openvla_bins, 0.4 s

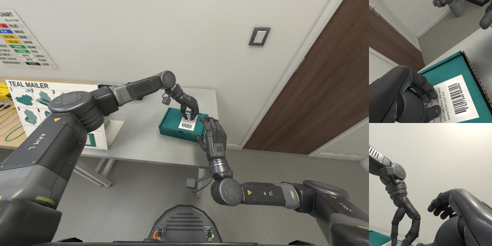R 64 26 483, -28 -39 88, 15 -92 -36, 60, tips 15 9 124, 21 84 125, 4 84 125, -13 85 122, -27 87 109. L 23 -29 635, 0 67 74, -100 -4 4, 11, tips 17 -34 125, 21 -60 126, 4 -60 125, -12 -60 122, -27 -62 109. Base. Camera 1385, 0 -67 -74

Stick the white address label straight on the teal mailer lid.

128 128 128 128 128 128 159 128 128 128 128 128 128 128 128 128 128 128 128 128 128 128 133 116 138 128 128 128 38 127 128 128 128 128 128 128 128 128 128 128 128 128 128 128 128 128 128
